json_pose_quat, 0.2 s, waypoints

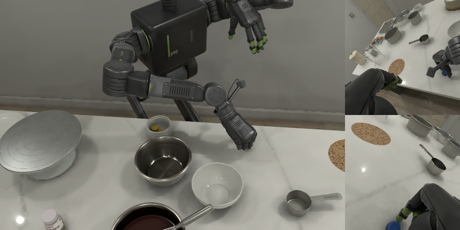R 608 -103 17, -1 16 -99, 100 9 1, 28, tips 18 4 124, 17 54 126, 5 40 64, -10 38 59, -22 38 54. L 436 22 282, 0 0 -100, -100 0 0, 96, tips 15 12 123, 21 -106 124, 4 -106 125, -13 -107 122, -28 -104 102. Camera 1150 -657 884, -65 35 -68, 55 83 -11
{"right": {"position": [0.608, -0.103, 0.017], "rotation": [0.057, -0.674, -0.734, -0.058], "gripper": 0.028, "thumb": [0.018, 0.004, 0.124], "index": [0.017, 0.054, 0.126], "middle": [0.005, 0.040, 0.064], "ring": [-0.010, 0.038, 0.059], "little": [-0.022, 0.038, 0.054]}, "left": {"position": [0.436, 0.022, 0.282], "rotation": [0.000, 0.707, -0.707, -0.001], "gripper": 0.096, "thumb": [0.015, 0.012, 0.123], "index": [0.021, -0.106, 0.124], "middle": [0.004, -0.106, 0.125], "ring": [-0.013, -0.107, 0.122], "little": [-0.028, -0.104, 0.102]}}

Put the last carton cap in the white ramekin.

{"right": {"position": [0.609, -0.103, 0.015], "rotation": [0.057, -0.674, -0.735, -0.058], "thumb": [0.018, 0.005, 0.124], "index": [0.016, 0.056, 0.127], "little": [-0.021, 0.038, 0.054]}}
